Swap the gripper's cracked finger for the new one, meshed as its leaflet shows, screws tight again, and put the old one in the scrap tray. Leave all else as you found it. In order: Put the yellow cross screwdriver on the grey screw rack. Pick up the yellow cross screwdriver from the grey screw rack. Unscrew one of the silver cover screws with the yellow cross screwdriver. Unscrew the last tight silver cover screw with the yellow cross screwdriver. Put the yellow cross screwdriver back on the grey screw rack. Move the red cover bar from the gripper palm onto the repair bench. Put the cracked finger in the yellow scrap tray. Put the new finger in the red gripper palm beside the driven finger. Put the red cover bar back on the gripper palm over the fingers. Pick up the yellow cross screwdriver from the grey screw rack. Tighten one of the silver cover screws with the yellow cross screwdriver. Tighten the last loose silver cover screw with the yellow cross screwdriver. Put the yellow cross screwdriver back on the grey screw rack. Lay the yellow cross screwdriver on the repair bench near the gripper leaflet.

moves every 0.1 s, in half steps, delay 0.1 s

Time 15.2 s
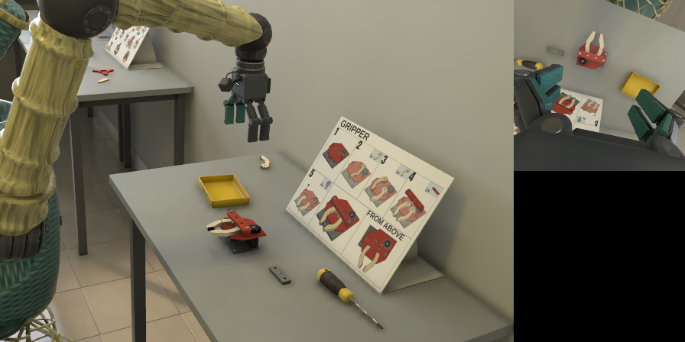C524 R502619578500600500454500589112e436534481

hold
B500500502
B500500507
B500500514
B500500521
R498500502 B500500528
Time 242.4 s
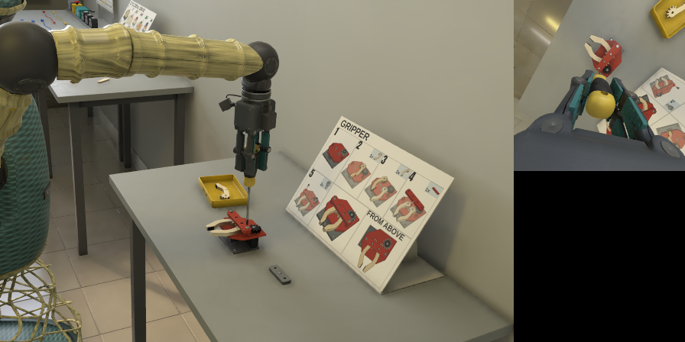C524 R507630558500600500555500583031e412560485

R498500498500390500500e522546465
R498500500500392502500
R498500498500392502500e521542473
R498500498500392500500
R500500498500394500500e517540478
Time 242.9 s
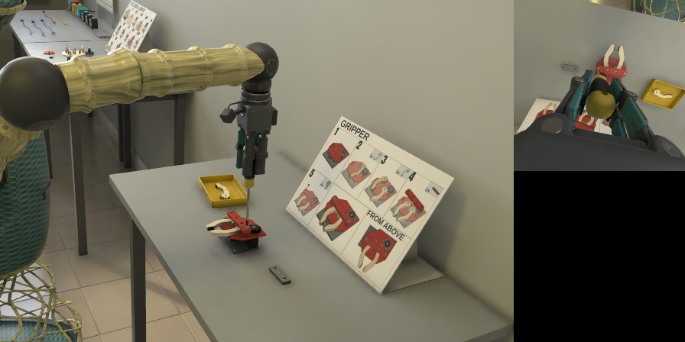C524 R506630558500600500456500590031e418572476

R502500498500394500500
R502500498500394500500e518536484
R502498500500392500500
R502500500500394500500e519534487
R502500500500396500500
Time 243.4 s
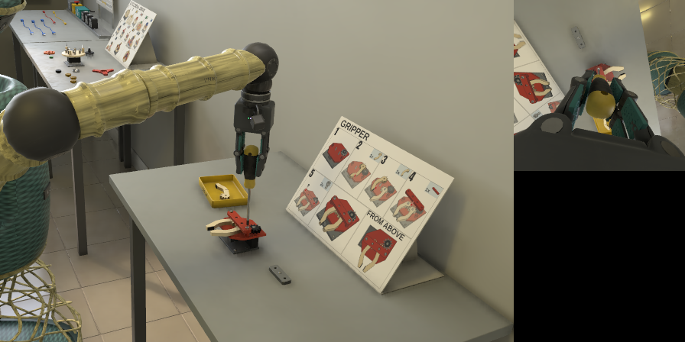C524 R506630557500600500400500509031e422582471

R502500500500398500500e515530492
R502498502500398500500
R502500502500398500500e515528494
R502500502500398500500
R500500502500400500500e516526496
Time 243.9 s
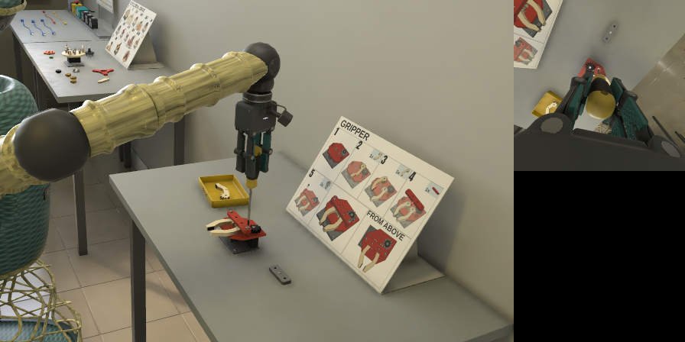C524 R507630557500600500437500422031e427590469

R500498502500412500500
R500500502500430500500
R500508502500460500500
R500516502500492500500e506512497
R500512502500528500500e502504498
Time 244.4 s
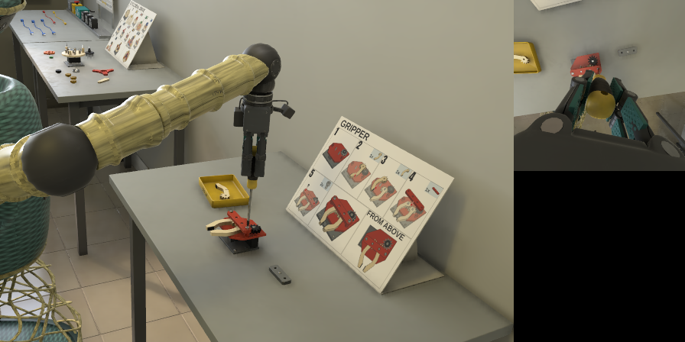C524 R507631557500600500503500400031e429595468

R498506500500556500500e494492501
R498504500498580500500
R498504500498596500500e488478504
R498504502500602500500
R496504501500604500500e486476504
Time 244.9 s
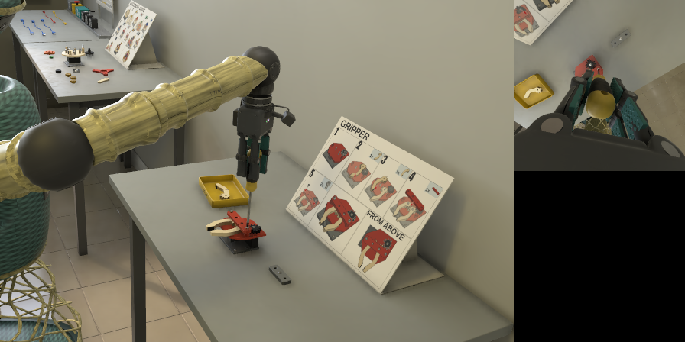C524 R507632557500600500457500410031e427592469

R496504501500604500500
R498504502500604500500e487474508
R498504502500604500500
R501504504500606500500e485470512
R501504504500608500500
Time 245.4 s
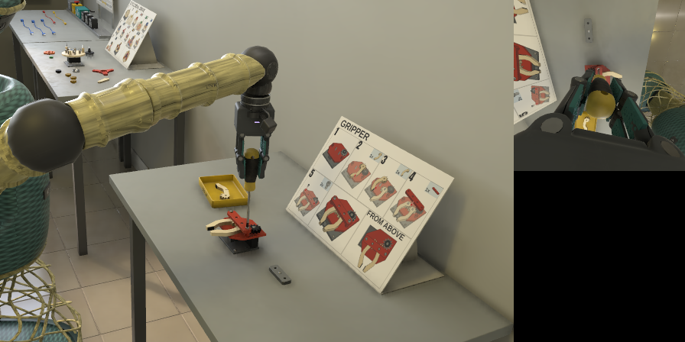C524 R506632557500600500401500484031e423585470

R501504504500610500500e486466516
R500506502500610500500
R502506502500608500500e484466518
R502506502500608500500
R502506502500608500500e483464522
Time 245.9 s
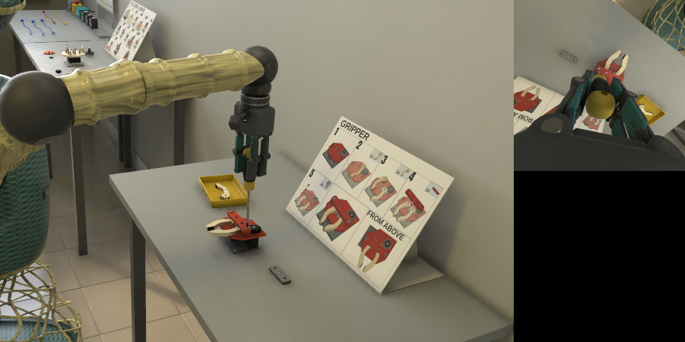C524 R506632558500600500443500582031e419575475

R502506502498608500500
R502504502498610500500e482460531
R502504500498614500500
R502504500500614500500e478454535
R502504500498614500500
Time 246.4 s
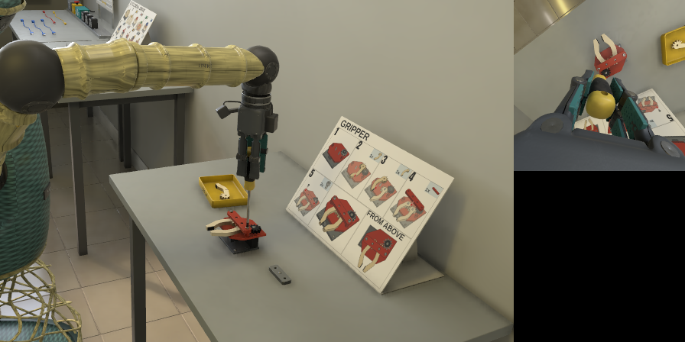C524 R507632558500600500542500591031e414564482

R502504500498612500500e476452548
R500504498498610500500
R500504498498594500500e480462545
R500504498498572500500
R502504498498540502500
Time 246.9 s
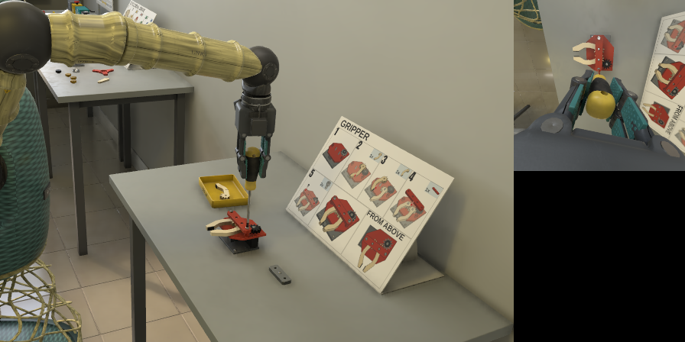C524 R507632558501600500599499513031e407552494

R500504498498514502500
R500504500
hold
hold
R500496502
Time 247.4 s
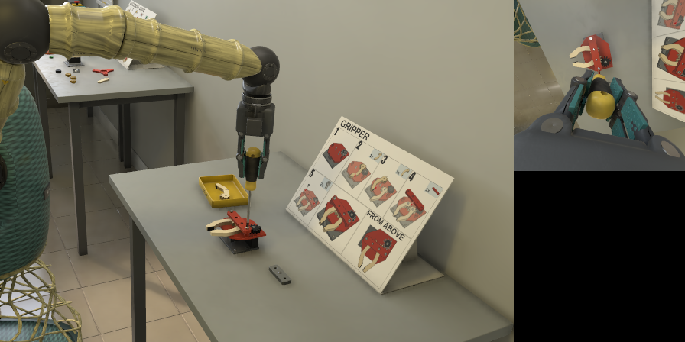C524 R507632558500600500600500494031e406550497

R503490504500494500500
R501488504500470500500e508510485
R496492503500442500500e512524468
R498498500500416500500e519536457
R498500500500396500500e524546450
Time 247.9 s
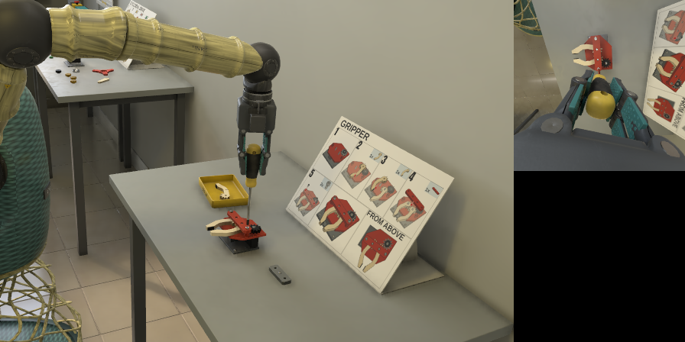C524 R507630558500600500599500517031e407552494

R498500500500390500500
R496500501500388500500e525548456
R496500501500388500500
R498500498500388500500e524546465
R498498498500390500500
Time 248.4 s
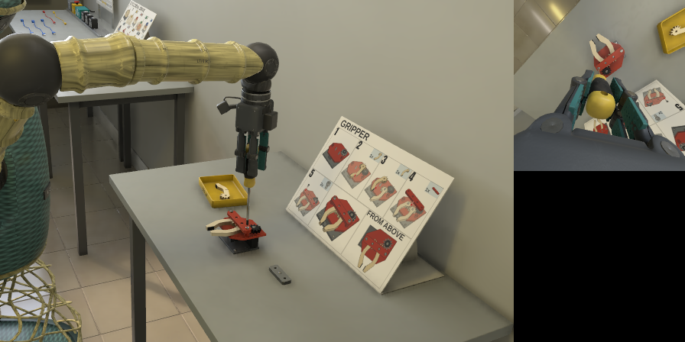C524 R507631558500600500537500593031e414564482

R500500498500392500500e523544473
R500500500500392500500
R500500498500392500500e521540477
R498498500498394500500
R500500500500394500500e520536483
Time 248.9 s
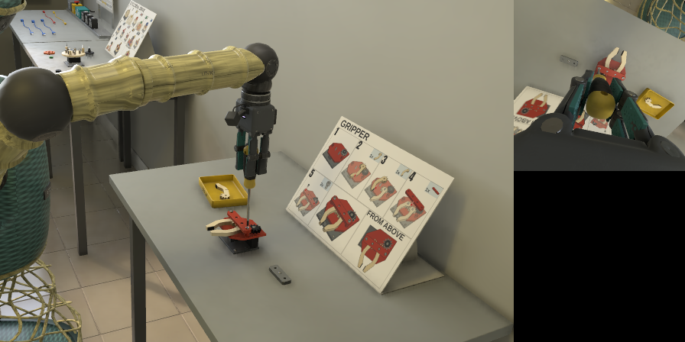C524 R506630557500600500438500579031e419576474

R500500500500392500500
R502500498500392500500e519536487
R500500500500394500500
R502500502500396500500e517532492
R502498502498398500500
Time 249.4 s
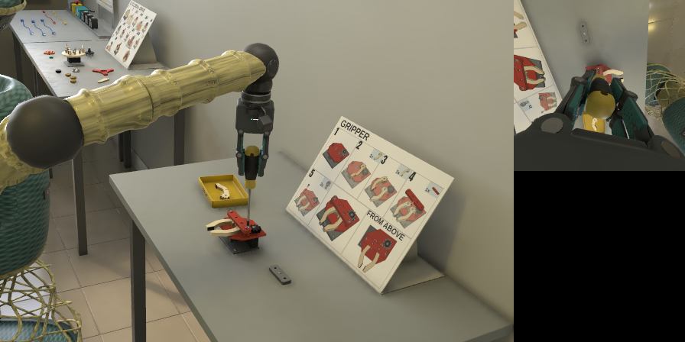C524 R507631557500600500401500489031e424585470

R502500500500398500500e515528494
R500500502500398500500
R500500502500398500500e515528494
R500498502500400500500
R502500502500412500500
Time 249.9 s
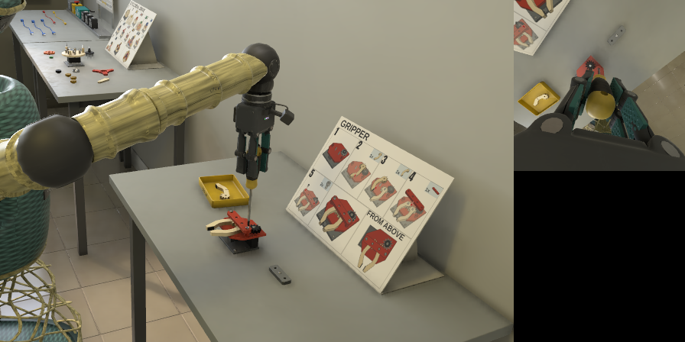C524 R507631557500600500453500412031e428593469

R500500502500430500500e512520498
R498508502500460500500
R500516500500492500500
R500510500500526500500
R498504502500556500500
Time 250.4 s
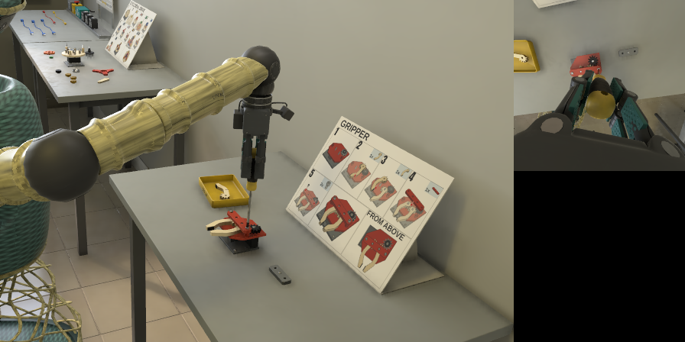C524 R507632557500600500502500400031e430597468

R498504502500580500500e492484503
R498504502500596500500
R498504502500604500500e489478506
R498504502500606500500
R498504502500604500500e487476506
